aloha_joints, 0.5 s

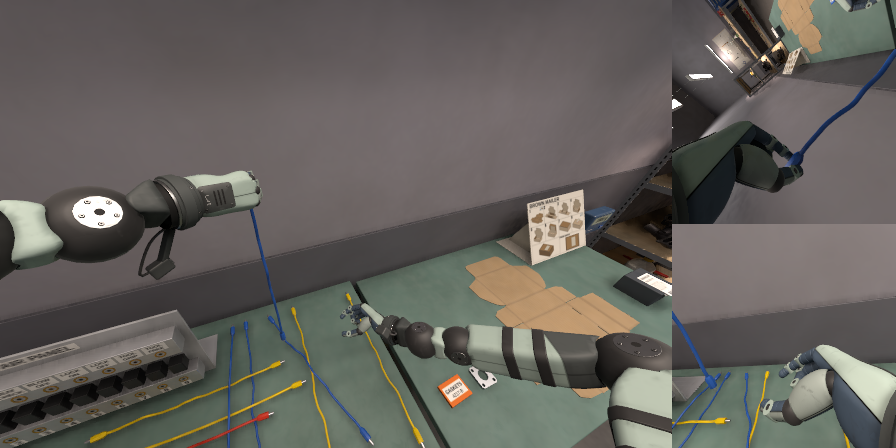R joints 91 40 56 111 -8 13 -27, 478 22 1023, -16 83 -54, 98 19 0, 22, tips 13 16 104, 13 64 105, 5 37 62, -9 34 56. L joints 147 66 88 130 58 10 -119, 475 200 1419, 94 25 -22, -26 97 -1, 2, tips 14 -28 104, 14 -49 106, 5 -38 53, -9 -37 47. Torso joints 840. Base. Camera 142 9 1590, 81 9 -58, 11 -99 0
[2.568, 1.154, 1.531, 2.275, 1.014, 0.171, -2.082, 0.03, 0.014, -0.028, 0.104, 0.014, -0.049, 0.106, 0.005, -0.038, 0.053, -0.009, -0.037, 0.047, 1.583, 0.692, 0.974, 1.936, -0.144, 0.224, -0.479, 0.27, 0.013, 0.016, 0.104, 0.013, 0.064, 0.105, 0.005, 0.037, 0.062, -0.009, 0.034, 0.056, 0.840, 0.000, 0.000, 0.000]

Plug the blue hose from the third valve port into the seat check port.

[2.569, 1.154, 1.531, 2.275, 1.015, 0.171, -2.081, 0.00, 0.016, -0.043, 0.099, 0.016, -0.034, 0.100, 0.005, -0.038, 0.053, -0.009, -0.037, 0.047, 1.505, 0.424, 1.005, 1.818, -0.137, 0.374, -0.440, 0.31, 0.012, 0.013, 0.105, 0.012, 0.066, 0.105, 0.005, 0.037, 0.062, -0.009, 0.034, 0.055, 0.840, 0.000, 0.000, 0.000]
